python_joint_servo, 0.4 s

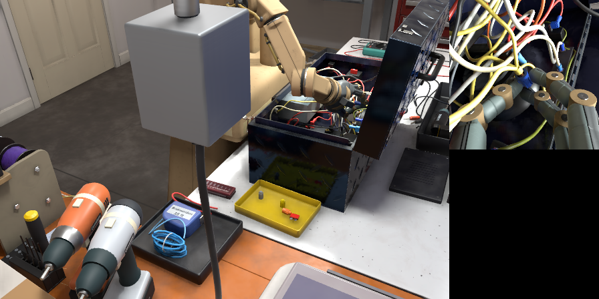R joints -69 63 77 47 78 -148, 19 428 142, -79 33 -52, -42 34 84, 0, tips 0 -9 123, 10 11 123, -10 1 123. Torso joints 445. Camera 991 668 647, -70 -46 -54, -52 85 -5
arm.servo_j([-1.196, 1.095, 1.344, 0.826, 1.354, -2.582])
arm.gripper.move(0.000)
arm.move_thumb(0.000, -0.009, 0.123)
arm.move_index(0.010, 0.011, 0.123)
arm.move_middle(-0.010, 0.001, 0.123)
torso.move(0.445)

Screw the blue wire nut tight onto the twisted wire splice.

arm.servo_j([-1.304, 0.896, 1.501, 0.785, 1.022, -2.385])
arm.move_thumb(0.000, -0.002, 0.120)
arm.move_index(0.010, 0.006, 0.122)
arm.move_middle(-0.010, 0.001, 0.122)
